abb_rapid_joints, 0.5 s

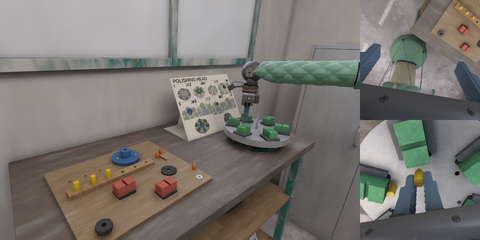R joints 86 112 -89 106 90 -86 -12, 399 -855 108, 0 0 -100, 10 -99 0, 13. L joints 118 25 -80 98 -61 107 -100, 638 -24 532, 0 0 -100, 0 -100 0, 110. Torso joints 640. Camera 272 71 401, 42 -84 -33, -89 -46 4
T_ROB_R: MoveAbsJ [85.8,112.1,-89.3,105.8,90.4,-86.1,-12.4], vmax, fine, tool0;
T_ROB_R: g_MoveTo 12.5;
T_ROB_L: MoveAbsJ [117.9,25.5,-79.8,98.4,-60.8,106.6,-100.4], vmax, fine, tool0;
T_ROB_L: g_MoveTo 110.0;
Set_torso [640.4];

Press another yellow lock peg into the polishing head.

T_ROB_R: MoveAbsJ [85.3,111.2,-90.0,104.7,90.3,-85.0,-12.5], vmax, fine, tool0;
T_ROB_R: g_MoveTo 6.5;
